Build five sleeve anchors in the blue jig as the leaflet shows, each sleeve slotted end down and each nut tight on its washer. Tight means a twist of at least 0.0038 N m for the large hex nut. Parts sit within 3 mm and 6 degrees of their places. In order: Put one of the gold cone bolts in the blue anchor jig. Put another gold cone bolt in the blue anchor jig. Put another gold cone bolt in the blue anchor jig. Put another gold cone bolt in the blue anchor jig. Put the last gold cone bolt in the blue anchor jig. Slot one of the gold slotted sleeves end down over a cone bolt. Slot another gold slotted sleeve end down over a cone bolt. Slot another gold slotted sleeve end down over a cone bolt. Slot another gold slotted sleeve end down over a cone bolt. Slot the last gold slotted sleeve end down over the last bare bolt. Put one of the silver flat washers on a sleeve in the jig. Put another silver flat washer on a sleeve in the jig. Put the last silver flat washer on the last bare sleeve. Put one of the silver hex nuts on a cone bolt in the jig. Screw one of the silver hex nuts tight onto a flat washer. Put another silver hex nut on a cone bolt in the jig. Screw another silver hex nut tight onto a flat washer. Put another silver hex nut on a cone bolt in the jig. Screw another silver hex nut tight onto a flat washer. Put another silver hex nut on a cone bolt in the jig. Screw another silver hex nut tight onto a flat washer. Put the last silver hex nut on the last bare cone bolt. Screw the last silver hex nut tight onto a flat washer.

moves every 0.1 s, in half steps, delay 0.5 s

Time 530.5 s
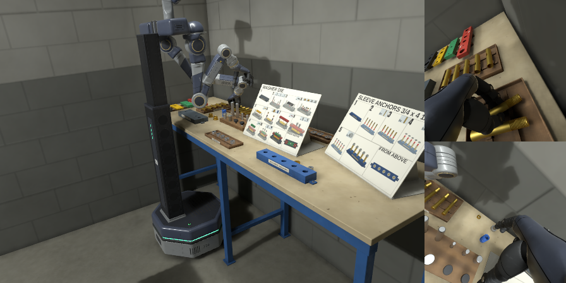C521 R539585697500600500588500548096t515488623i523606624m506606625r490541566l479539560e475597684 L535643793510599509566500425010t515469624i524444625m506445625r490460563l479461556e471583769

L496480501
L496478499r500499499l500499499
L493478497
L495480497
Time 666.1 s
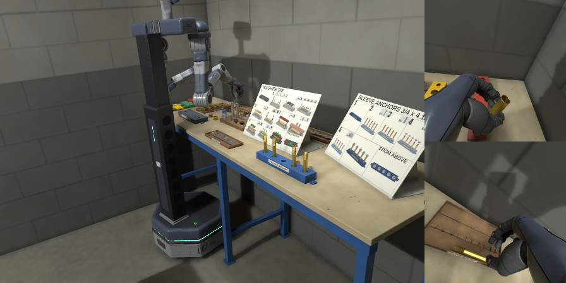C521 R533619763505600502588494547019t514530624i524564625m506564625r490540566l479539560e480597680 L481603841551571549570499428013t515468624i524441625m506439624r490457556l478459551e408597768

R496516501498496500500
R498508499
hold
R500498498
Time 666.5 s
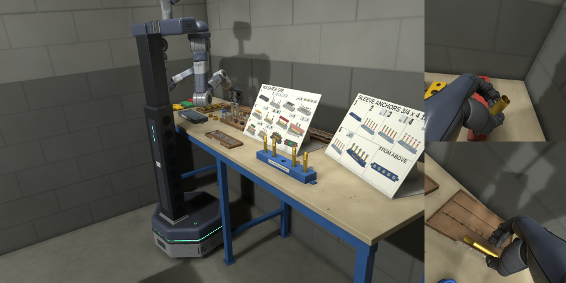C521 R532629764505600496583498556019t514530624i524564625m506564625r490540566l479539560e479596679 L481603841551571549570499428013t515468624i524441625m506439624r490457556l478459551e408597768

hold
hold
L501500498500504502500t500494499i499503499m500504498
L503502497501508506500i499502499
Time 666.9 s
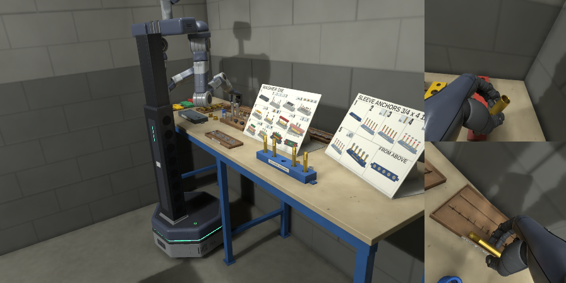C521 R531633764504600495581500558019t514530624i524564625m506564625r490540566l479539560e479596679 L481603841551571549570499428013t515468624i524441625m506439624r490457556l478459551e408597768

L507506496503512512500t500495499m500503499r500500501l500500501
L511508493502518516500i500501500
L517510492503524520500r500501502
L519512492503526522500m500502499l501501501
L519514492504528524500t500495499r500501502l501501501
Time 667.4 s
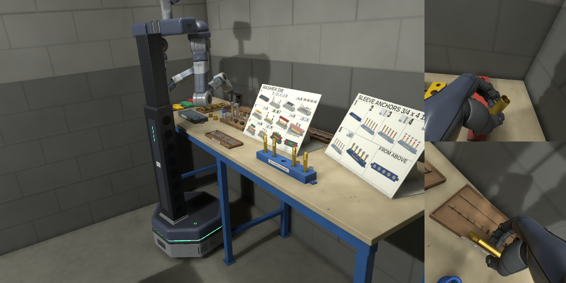C521 R532633764504600495582499558019t514530624i524564625m506564625r490540566l479539560e479596679 L482603841551571548569500427014t515468624i524441625m506439624r490457556l478459551e408597768

L519514493504528524500
L519514493504528524500l501500501
L519512492504528524500t500496499
L519512492504528524500
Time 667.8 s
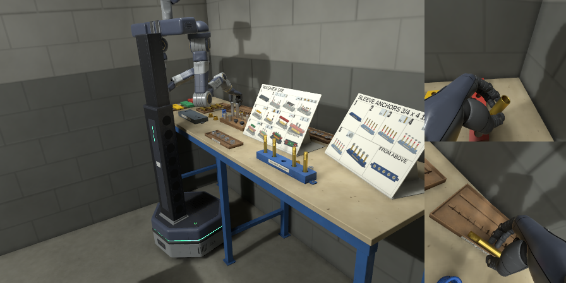C521 R532633764504600495582499558019t514530624i524564625m506564625r490540566l479539560e479596679 L485606840548577542556510417014t515469624i524440625m506439624r490458557l478459552e407597768

L521512491503528522500
L519512493503528522500
L519512493504528524500
L519514492504528524500
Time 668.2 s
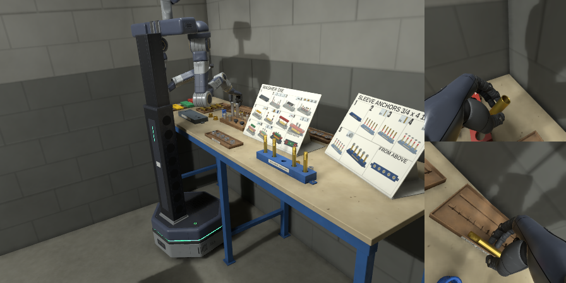C521 R532633764504600495582499558019t514530624i524564625m506564625r490540566l479539560e479596679 L489609839542584535536520409014t515469624i524440626m506438624r490458559l478460553e407597768

L521514491504528524500
L521514491504528524500
L521514491505528523500
L518514490503528522500
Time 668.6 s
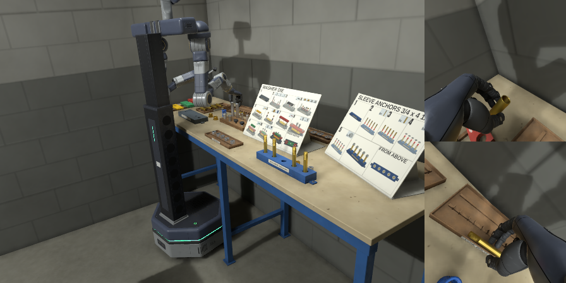C521 R532633764504600495582499558019t514530624i524564625m506564625r490540566l479539560e479596679 L493613837533590529512527404014t515469624i524440626m506438624r490458559l479459553e409597768

L518514490503528522500
L521512491504528524500
L521514491504528524500
L520514489504528524500
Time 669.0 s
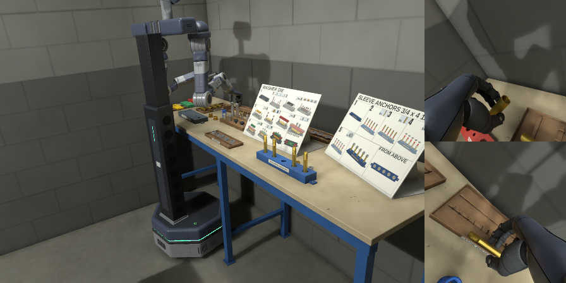C521 R532633764504600495582499558019t514530624i524564625m506564625r490540566l479539560e479596679 L498617835520595526482529406014t515469624i524440626m506438624r490458559l479459553e412597769

L520514489504528524500
L520514489504528524500
L520514489503528522500
L520518489503526522500
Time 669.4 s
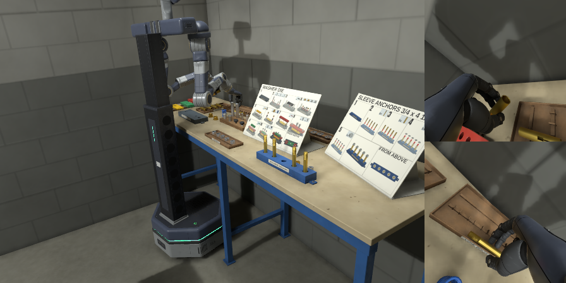C521 R532633764504600495582499558019t514530624i524564625m506564625r490540566l479539560e479596679 L502620833509596525460527412014t515469624i524440626m506438624r490458559l479459553e414597769

L520520489503526522500
L520528489503524522500
L520532489503522520500
L518536490502520516500
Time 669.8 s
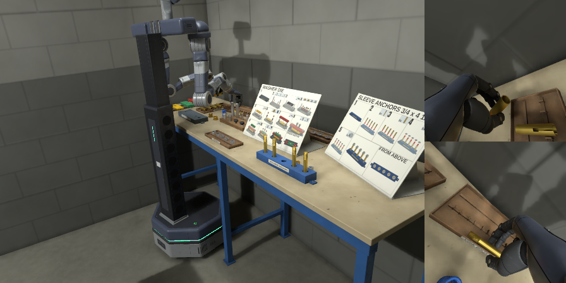C521 R532633764504600495582499558019t514530624i524564625m506564625r490540566l479539560e479596679 L506624831495596528435518426014t515469624i524440626m506438624r490458559l479459553e420597771

L517538492503518512500t501494498i500503499
L513536493502512510500t501495499
L509530496501508506500
L503522497
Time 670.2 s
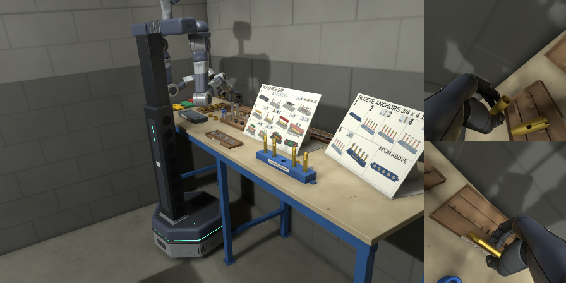C521 R532633764504600495582499558019t514530624i524564625m506564625r490540566l479539560e479596679 L510629829486594532421509439014t515469624i524440626m506438624r490458559l479459553e424597772

L498516499500502500500
L498510499
L498506499
hold
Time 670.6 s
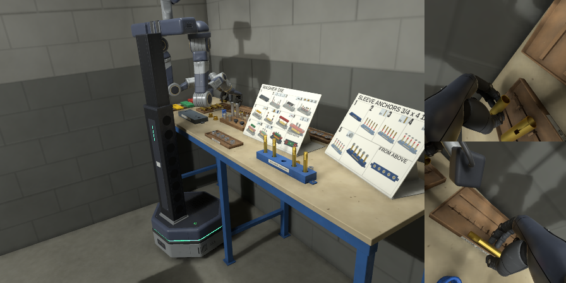C521 R532633764504600495582499558019t514530624i524564625m506564625r490540566l479539560e479596679 L514637828480591536414501449014t515468624i524440625m506438624r490458559l479459553e427596773

hold
hold
hold
hold
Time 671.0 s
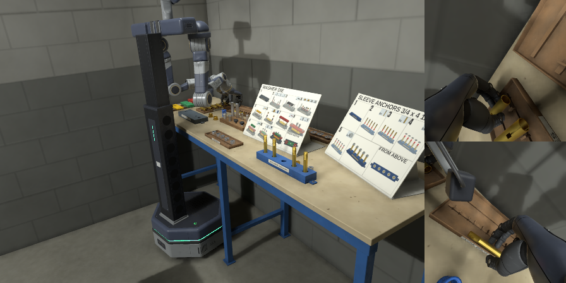C521 R532633764504600495582499558019t514530624i524564625m506564625r490540566l479539560e479596679 L515641827480591536413500452014t515469624i524440625m506438624r490458559l479459553e427596773

L498498500
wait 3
L500500500
L500500500500500502500
L500502498502498501500
L500502498502498501500
L500502498502498501500
L500502498502498501500
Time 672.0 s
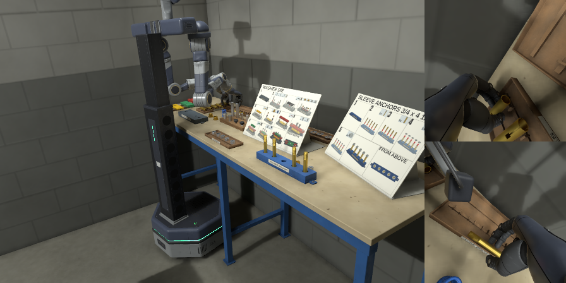C521 R532633764504600495582499558019t514530624i524564625m506564625r490540566l479539560e479596679 L515642828480591536413500452014t515469624i524440625m506438624r490458559l479459553e427596773

L499502496
L498502499502500500500
L498502499
Lt500496499i499501500m500501500
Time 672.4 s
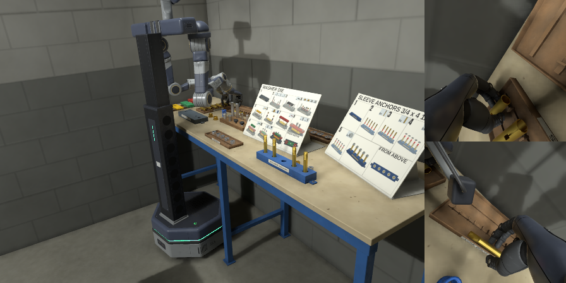C521 R532633764504600495582499558019t514530624i524564625m506564625r490540566l479539560e479596679 L515642828478590537413499451014t515469625i524440625m506438624r490458559l479459553e428596773

Lt500499500i500501500
Lt500501500i500499500m500499500
Lt500502500i501498500m500498500
hold
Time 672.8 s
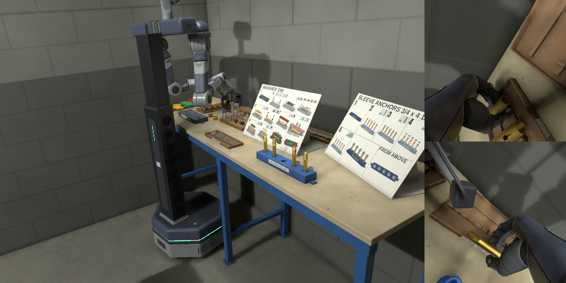C521 R532633764504600495582499558019t514530624i524564625m506564625r490540566l479539560e479596679 L515643828478590538413500450014t515469625i524441625m506439624r490458559l479459553e428596773

Li500498500m500499500
Lt500503500i500495501m500498500
Li500494501
Li501493501
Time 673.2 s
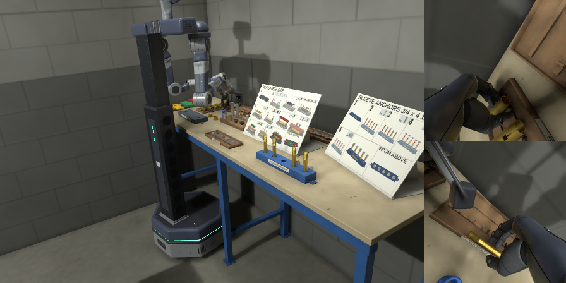C521 R532633764504600495582499558019t514530624i524564625m506564625r490540566l479539560e479596679 L515643827478590538413500450016t515470625i524441625m506438625r490458559l479459553e428596773

Li501493501
hold
Li501494501
Lt501501500i501491501m500499500r500500501l500500501
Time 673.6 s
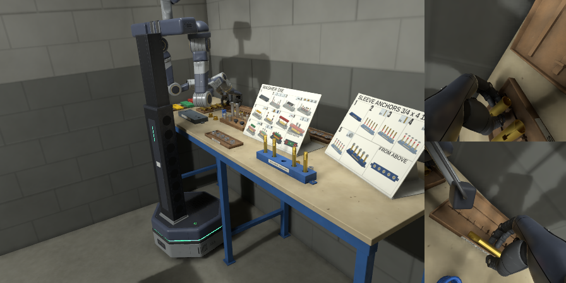C521 R532633764504600495582499558019t514530624i524564625m506564625r490540566l479539560e479596679 L515643827478590538413500450021t515473625i523439625m506435625r490458559l479459553e428596773

L500498500i501491501r500500502l500501503
L500496500i501491501m500498501r500499503l500501504
L500490500i500493501r500499503l500501504
L498484500r500500502
L498476500t500499500r500500502l500500502
L498472499500498500500i500502500
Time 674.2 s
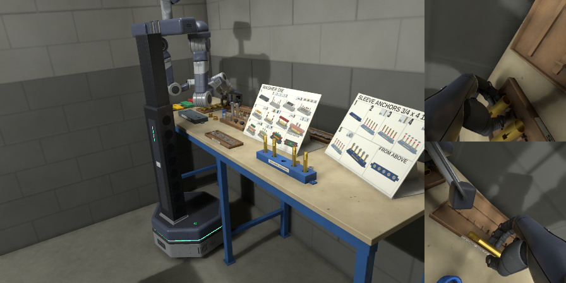C521 R532633764504600495582499558019t514530624i524564625m506564625r490540566l479539560e479596679 L515643827478590538413500450024t515474625i524436625m506435625r490458559l479459554e428596773

L496468501499494496500i500505500r500501501
L492468502500492492500r500501501
L489464505499486488500i500503500
L485460506498482484500r500501501
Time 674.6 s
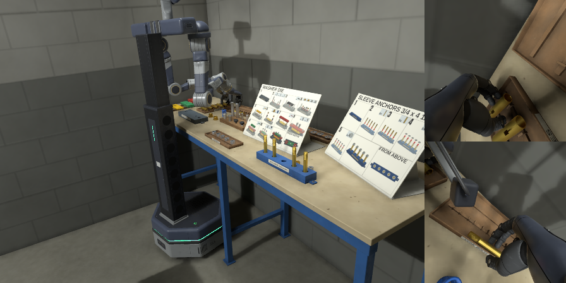C521 R532633764504600495582500558019t514530624i524564625m506564625r490540566l479539560e479596679 L515641827478590538413500450030t515475625i524427626m506433626r490458563l478461558e428596773

L483458506497478480500
L481458507497476478500r500501501
L481462508497476478500
L481468508497476480500
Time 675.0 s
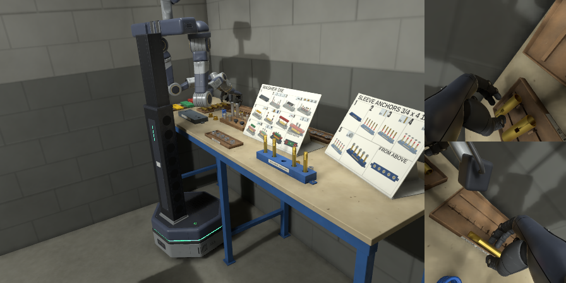C521 R532633764504600495582499558019t514530624i524564625m506564625r490540566l479539560e479596679 L514634828479590537415502447027t515474625i524430626m506433626r490459565l478461559e428596773

L489480505499486488500
hold
hold
hold
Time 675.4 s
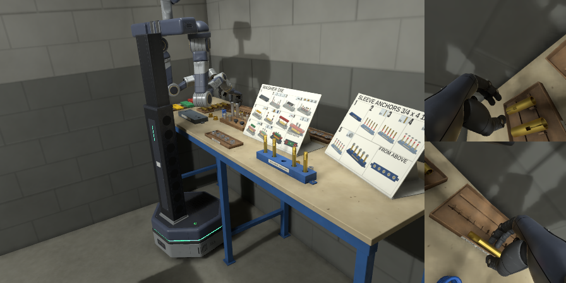C521 R532633764504600495582500558019t514530624i524564625m506564625r490540566l479539560e479596679 L511626829487594533426513434027t515474625i524432626m506433626r490460566l478461559e425596772

hold
L488490503500488490500
L479482507497478480500
L473484508497476478500
L474486510497474478500
